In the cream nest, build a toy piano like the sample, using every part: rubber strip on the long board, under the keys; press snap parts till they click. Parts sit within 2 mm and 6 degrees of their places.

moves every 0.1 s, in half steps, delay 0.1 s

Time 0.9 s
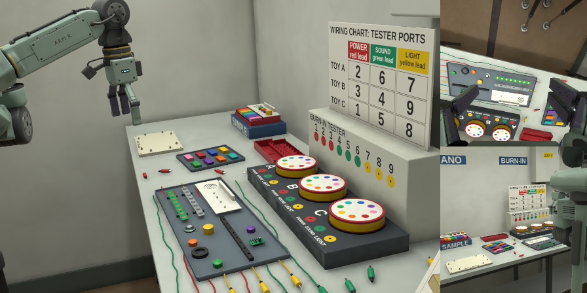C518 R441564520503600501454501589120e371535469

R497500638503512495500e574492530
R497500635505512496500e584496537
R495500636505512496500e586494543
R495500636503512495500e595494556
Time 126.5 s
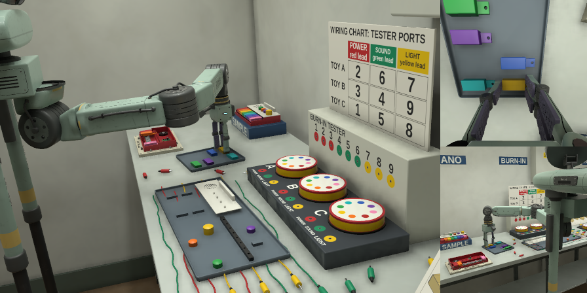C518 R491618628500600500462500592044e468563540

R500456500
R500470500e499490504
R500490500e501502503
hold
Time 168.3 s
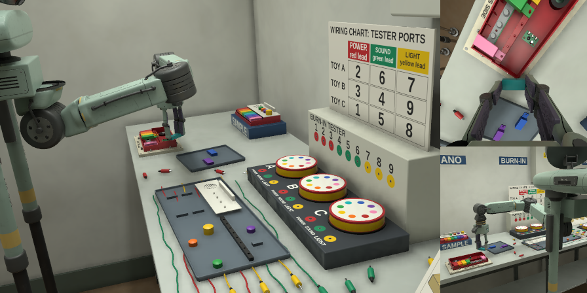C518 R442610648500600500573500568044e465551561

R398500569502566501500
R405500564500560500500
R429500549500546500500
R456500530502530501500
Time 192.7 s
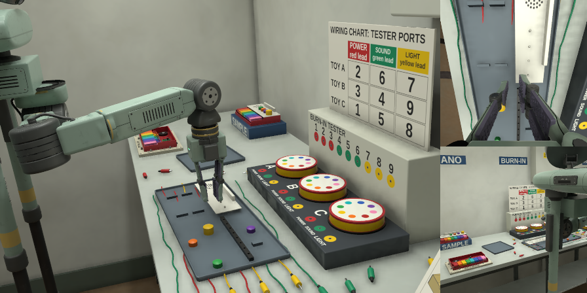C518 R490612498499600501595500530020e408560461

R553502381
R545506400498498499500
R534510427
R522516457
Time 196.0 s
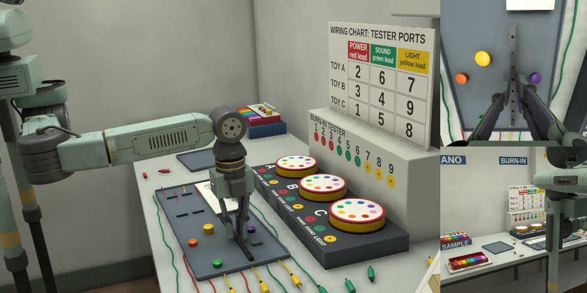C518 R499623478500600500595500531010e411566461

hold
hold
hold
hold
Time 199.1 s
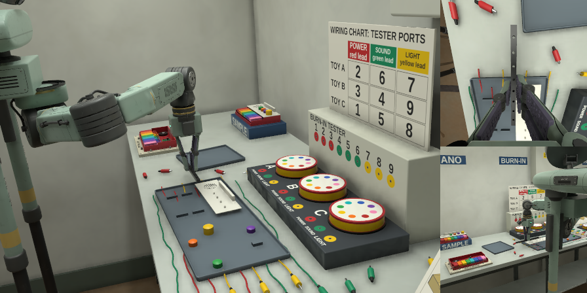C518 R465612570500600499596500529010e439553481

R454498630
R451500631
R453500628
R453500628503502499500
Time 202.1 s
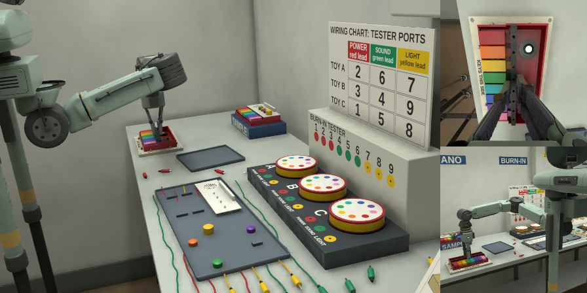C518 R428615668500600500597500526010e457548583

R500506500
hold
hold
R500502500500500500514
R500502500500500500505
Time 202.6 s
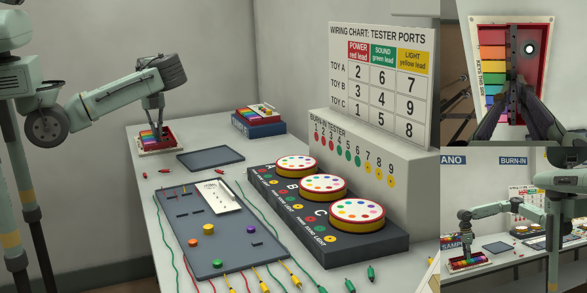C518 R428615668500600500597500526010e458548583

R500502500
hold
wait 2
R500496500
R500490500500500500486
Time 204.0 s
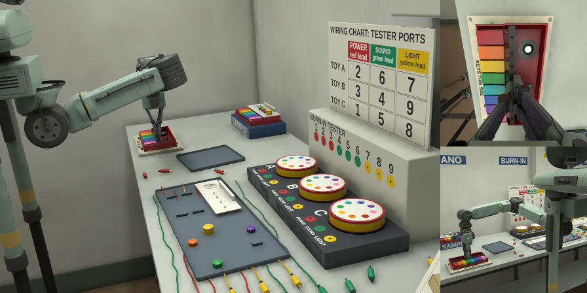C518 R429615668500600500597500526000e458548583

hold
R500510500
R500506500
R500502500
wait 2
R500490500
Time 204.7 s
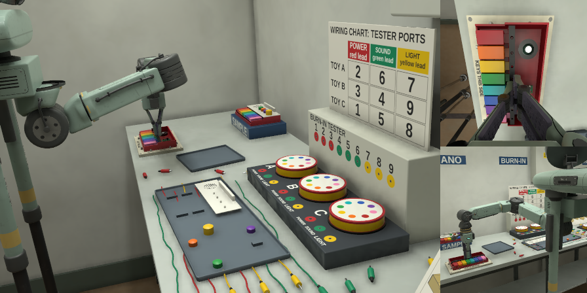C518 R429616668500600500597500526000e458548583

R500480500500500500520
R503480495
R508490484
R523496455
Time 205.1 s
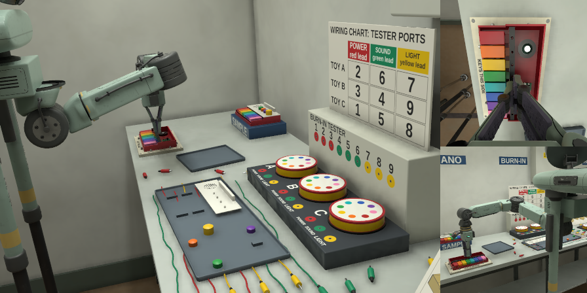C518 R429613667500600500597500526000e458547581

R537498426e528500425
R549498401
R556500384499498502500
R559500379
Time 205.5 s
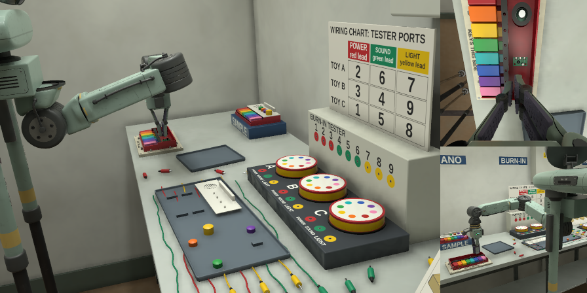C518 R439612648500600501596500526011e464546561

R561500377
R563500374498498499500
R561502377
R562502375
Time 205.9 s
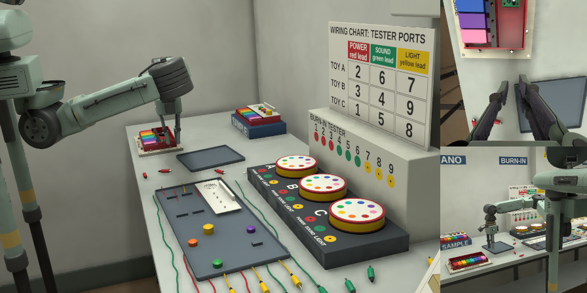C518 R453612619501600501596499528020e465546533

R562500375499498502500
R561500377
R561500372497498501500
R561500377497498501500
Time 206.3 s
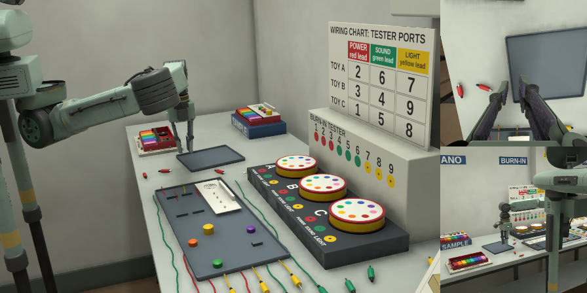C518 R464612597500600501596500529020e457549506

R561500377
R563500374
R561500377498498499500
R559500379
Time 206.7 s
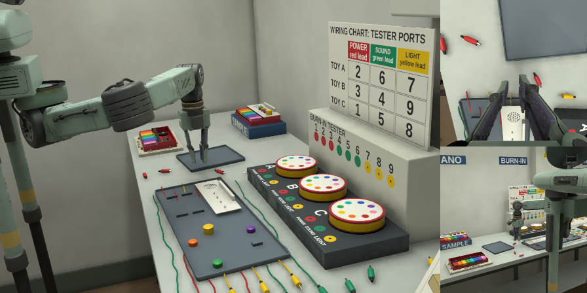C518 R478612568500600501595500530020e444552486

R561500377498498499500e443520438
R559502379
R559502383
R548500402498498499500
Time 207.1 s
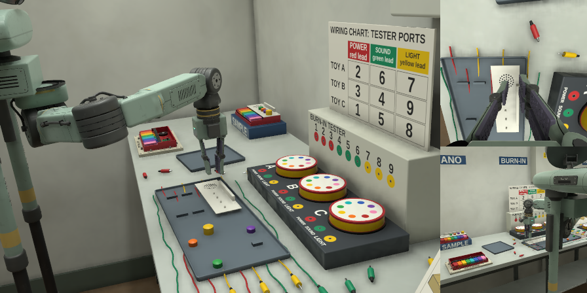C518 R490612543500600501595500531020e433555475

R536500428
R522508457
R511516481
hold
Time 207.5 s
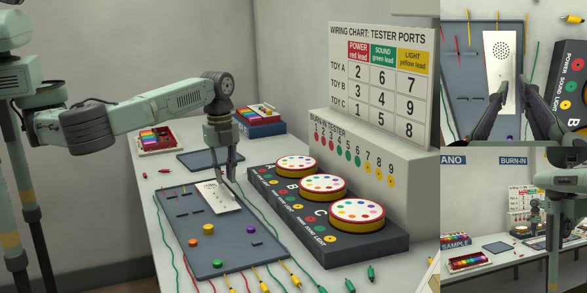C518 R494614535500600500595500532020e429557472

hold
hold
R500500500
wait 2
R500510500
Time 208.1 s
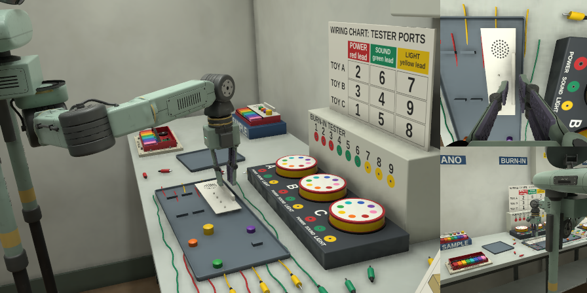C518 R494615535501600500595499532020e429557472

R500520500
R500526500
R502526501
R502520501
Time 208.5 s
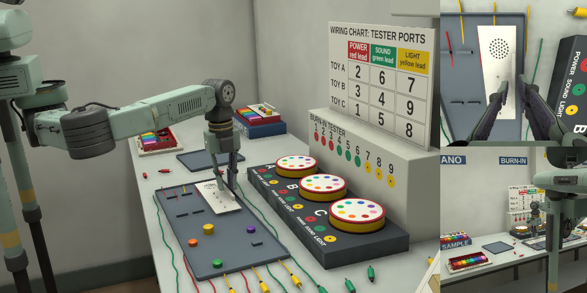C518 R494620535500600500595500532020e430559472

R500512500
hold
hold
R500500500
R500500500500498500480
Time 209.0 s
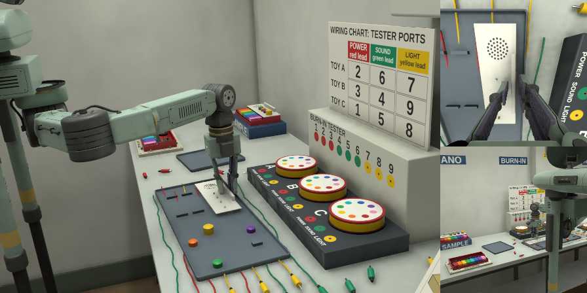C518 R494621535501600500595499532020e430560472

hold
hold
hold
hold
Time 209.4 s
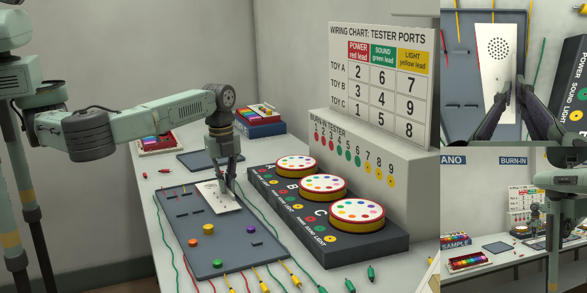C518 R494621535501600500595499532008e430560472

hold
hold
hold
hold
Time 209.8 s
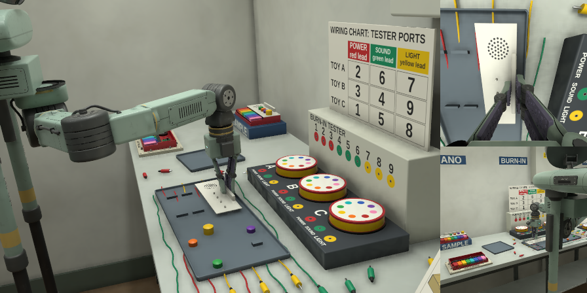C518 R494621535501600500595500532007e430560472

hold
R500486500
R500470500
R500456500
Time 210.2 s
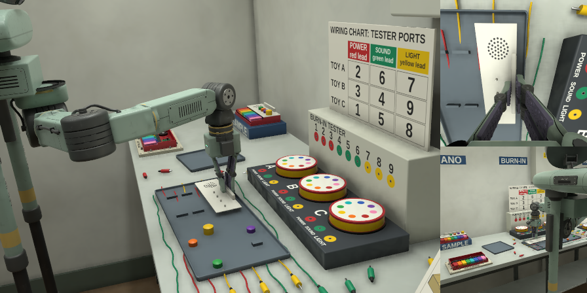C518 R494617535501600500595499532007e430559472

R500458500
R500474500
hold
hold
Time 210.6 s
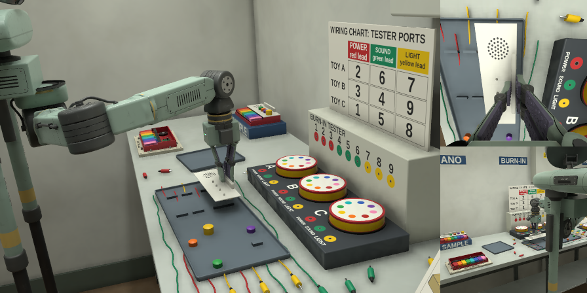C518 R494612535501600500595499532007e429556472

R500500500
R501498503
R497492508
R492486519
R482488548499502502500
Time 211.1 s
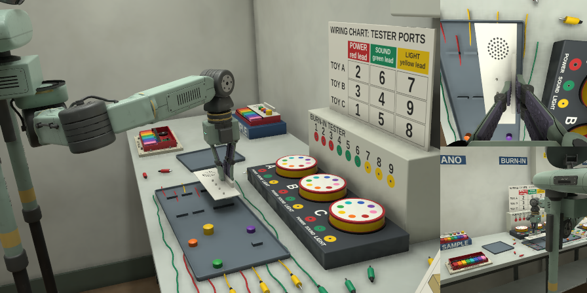C518 R493610538501600500595499532007e430555473

R470494581
R459500608
R453500620
R449500627503502499500
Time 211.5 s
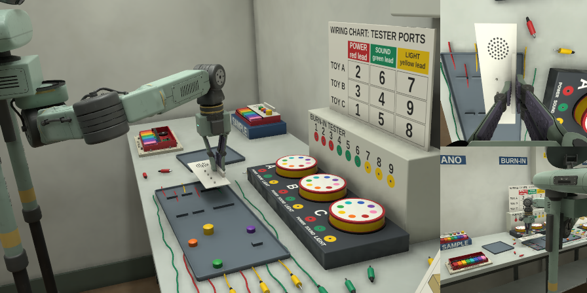C518 R485610560500600499595500531007e439552481

R448500629
R450500628502502501500
R449498630
R448500631502502501500
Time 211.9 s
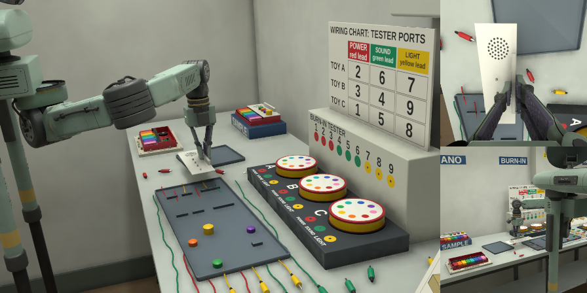C518 R475610584500600499595500530007e452549497

R449500630
R450500628500502500500
R450498628500502500500
R449498630e534498622
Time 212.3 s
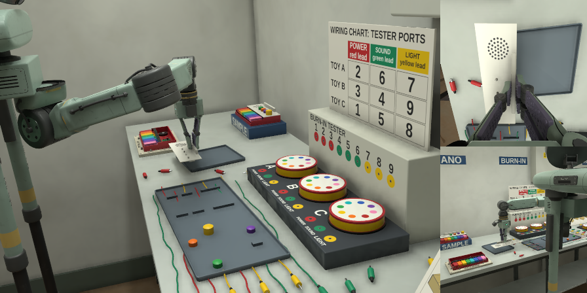C518 R465610610500600499596501529007e462546521

R450498628503502499500e525502625
R450500628
R450500628503502499500
R449500630
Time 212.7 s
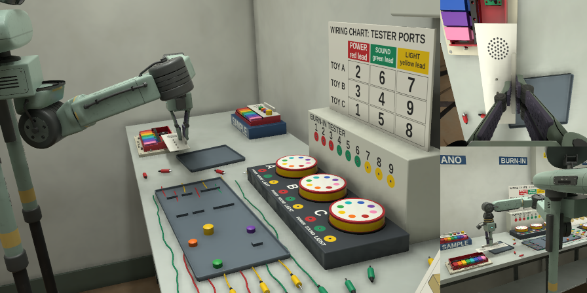C518 R454610637500600499596501528007e465546548

R450500628501502498500
R452500626
R456500617503502499500
R466498590
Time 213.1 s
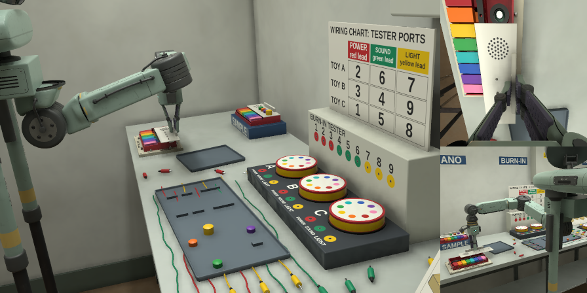C518 R443610665500600499597501526007e461547575

R479500560
R492506530
R499510512
R502508501
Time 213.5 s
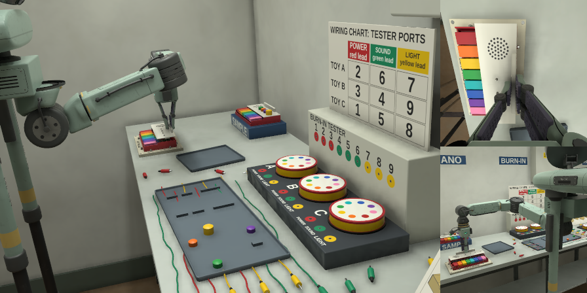C518 R441611671500600500597500526007e458548582

hold
hold
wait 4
R502502501
R502506501
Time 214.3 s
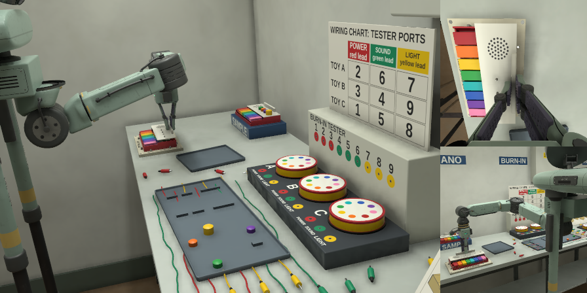C518 R441612671500600500597500526007e458549582

hold
R499504502
R499508502
R500512500
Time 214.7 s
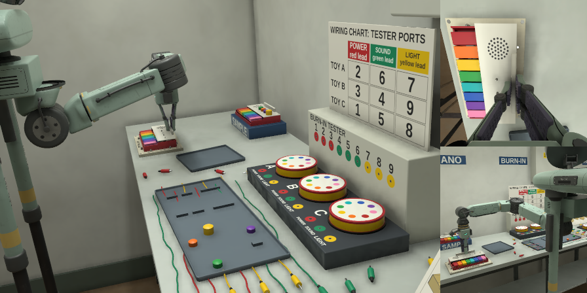C518 R441613671500600500597500526007e458549583

R500512500
R500510500
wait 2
R501506498
R501502498
R500500500
hold
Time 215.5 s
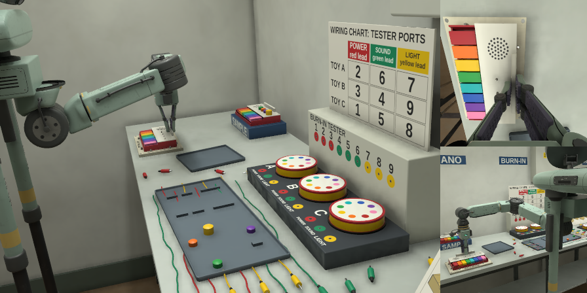C518 R441614671500600500597500526007e458550583

hold
R500502500500500500515
R500502500500500500507
hold
hold
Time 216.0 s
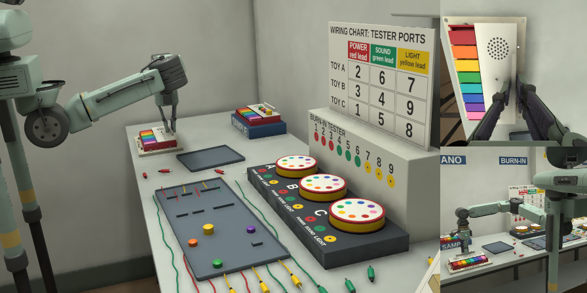C518 R441614671500600500597500526014e458550583

hold
hold
R500486500
R501474498
R501470498
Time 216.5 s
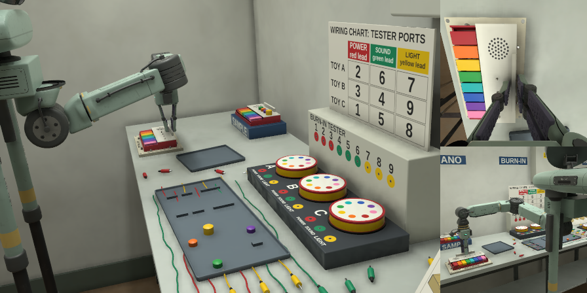C518 R441611671500600500597500526014e458548583

R501474496500500500515
R504484479
R511494455
R520500420
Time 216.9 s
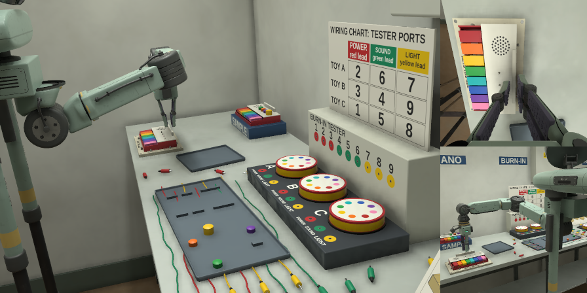C518 R442608665501600500597499526016e459546578

R523500393
R528500372
R530500366
R528500367
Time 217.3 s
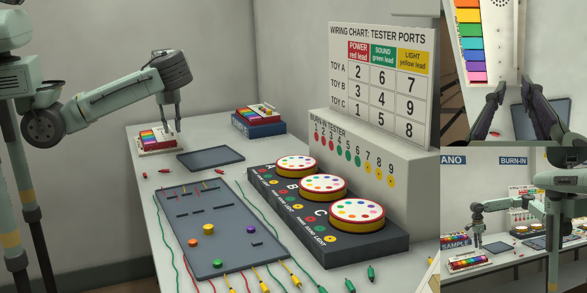C518 R447608643501600501597499526029e464544554

R528500365
R530500366
R531502364e480512361
R529502363
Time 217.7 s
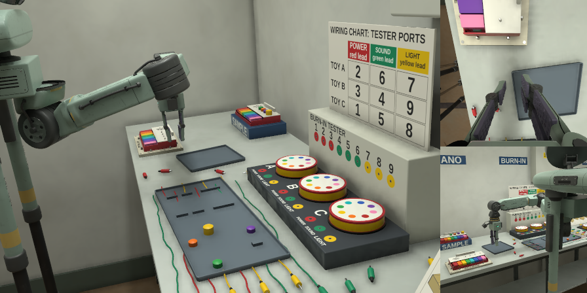C518 R453608615501600501597499526029e462544525

R529500363
R530500366
R529500363
R529500363
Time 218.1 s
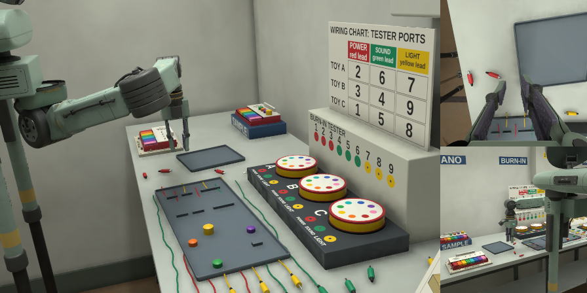C518 R459608587501600501597499526029e451548497

R530500366
R531500364
R531500364
R531500364
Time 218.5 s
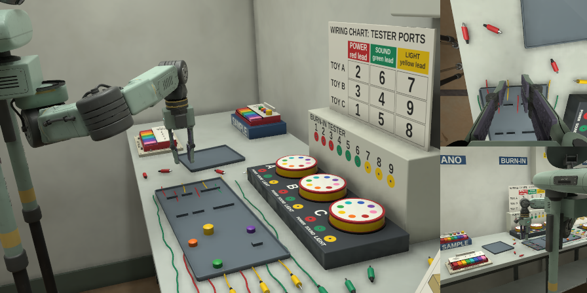C518 R466608556500600501597499526029e432552475

R530502366
R531502364
R529500363
R530500366
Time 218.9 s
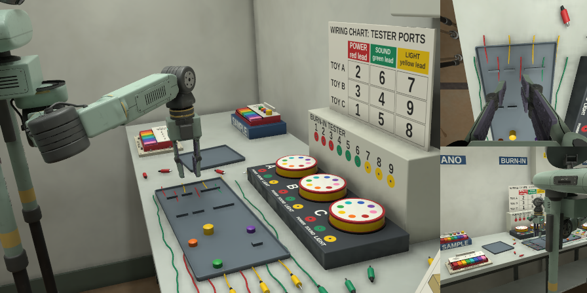C518 R472608528500600501597499526029e413557463

R528500367
R531500364
R531500364
R531500364
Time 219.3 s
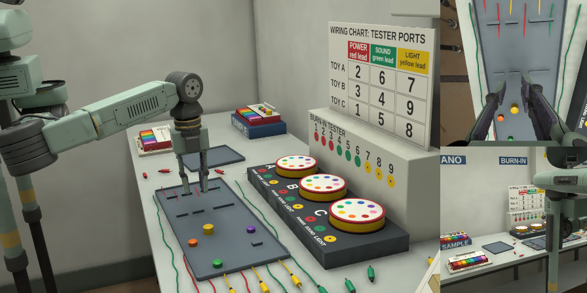C518 R478608501500600501597500526029e401560458

R528500367
R529500363
R530502366
R531502364497502501500
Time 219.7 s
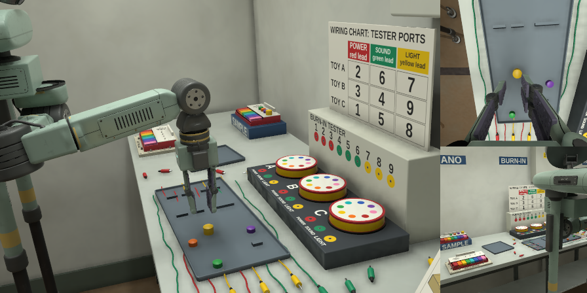C518 R483608476500600501597500526029e396561457

R530504373
R525520394
R519538421
R513544456
